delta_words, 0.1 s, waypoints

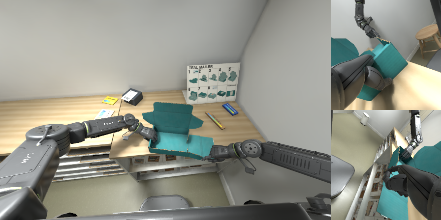R 245 599 191, -3 100 1, -98 -4 20, 0, tips 28 65 79, 24 92 102, 4 33 54, -9 32 49, -18 31 46. L -83 635 310, 19 98 -4, -95 19 23, 5, tips 13 -31 103, 17 -49 105, 4 -48 104, -11 -47 102, -23 -49 92. Base. Head -3 48. Camera 1511, 0 74 67, 100 0 0

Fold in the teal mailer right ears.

R left 25 down 2 near 1 ccw 1t500500500i500500500m500500500r500501500l500500501 L left 1 down 7 near 1 tipright 1 close 5t501486494i500507497m500504499r501504499l500500500 B500500500 E499500
